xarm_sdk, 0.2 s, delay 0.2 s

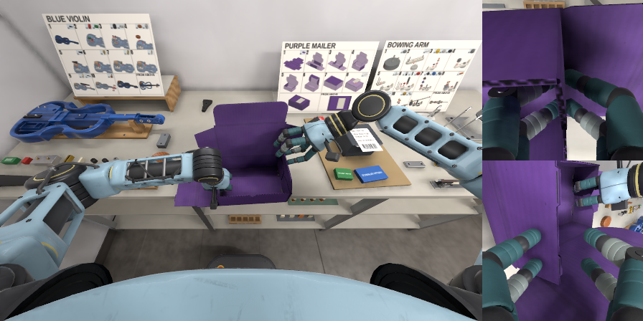R 421 -131 158, -4 72 -69, -4 69 72, 42, tips 18 -29 131, 19 29 131, -19 28 131, -19 -32 131. L 385 76 20, 27 1 -96, -1 100 0, 0, tips 18 7 128, 19 -6 127, -19 -5 128, -19 8 129. Base. Head 0 55. Camera 125 -2 541, 57 0 -82, 0 -100 0
right.set_servo_cartesian([421.2, -130.5, 158.4, 133.7, 0.0, -176.8])
right.set_gripper_position(318)
right.move_thumb(18.4, -29.2, 131.2)
right.move_index(18.6, 28.8, 131.1)
right.move_middle(-18.6, 28.4, 131.2)
right.move_ring(-18.6, -31.5, 131.4)
left.set_servo_cartesian([384.5, 76.4, 20.4, 179.8, 15.6, -179.5])
left.set_gripper_position(0)
left.move_thumb(18.4, 6.8, 127.7)
left.move_index(18.6, -6.1, 127.2)
left.move_middle(-18.6, -4.9, 127.8)
left.move_ring(-18.6, 7.8, 128.9)
base.move(0.0, 0.0, 0.0)
head.move(0.1, 55.0)

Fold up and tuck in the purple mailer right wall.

right.set_servo_cartesian([421.4, -111.9, 151.1, 134.6, 0.1, -176.8])
right.set_gripper_position(321)
right.move_index(18.6, 29.1, 131.4)
right.move_middle(-18.6, 29.1, 131.6)
right.move_ring(-18.6, -29.6, 131.5)
left.set_servo_cartesian([383.6, 77.0, 13.6, 179.9, 16.3, -179.5])
left.move_thumb(18.2, -8.9, 119.7)
left.move_index(18.6, 18.4, 112.0)
left.move_middle(-18.6, 20.2, 110.8)
left.move_ring(-18.6, -18.6, 111.6)
base.move(0.1, 0.0, 0.0)
